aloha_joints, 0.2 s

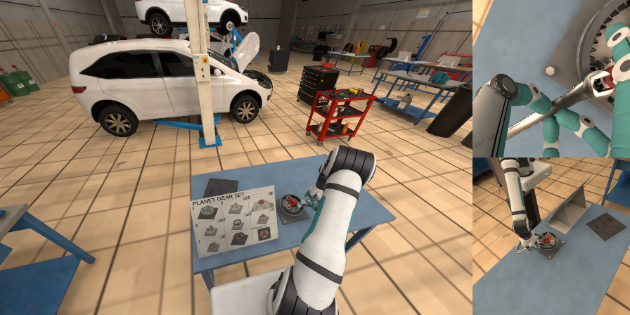R joints 45 50 87 -1 55 -22, 451 -390 75, -15 13 -98, 91 -36 -19, 11, tips 0 -13 133, 89 -29 145, 8 11 133, -8 11 133, -89 -29 145. Torso joints 805. Base. Camera 26 164 883, 76 -18 -63, -23 -97 0
[0.779, 0.869, 1.517, -0.014, 0.951, -0.386, 0.07, 0.000, -0.013, 0.133, 0.089, -0.029, 0.145, 0.008, 0.011, 0.133, -0.008, 0.011, 0.133, -0.089, -0.029, 0.145, 0.805, 0.000, 0.000, 0.000]

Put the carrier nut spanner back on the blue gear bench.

[0.761, 0.886, 1.475, -0.043, 0.976, -0.490, 0.00, 0.000, -0.004, 0.125, 0.089, -0.029, 0.145, 0.009, 0.006, 0.131, -0.009, 0.007, 0.132, -0.090, -0.029, 0.144, 0.805, 0.000, 0.000, 0.000]
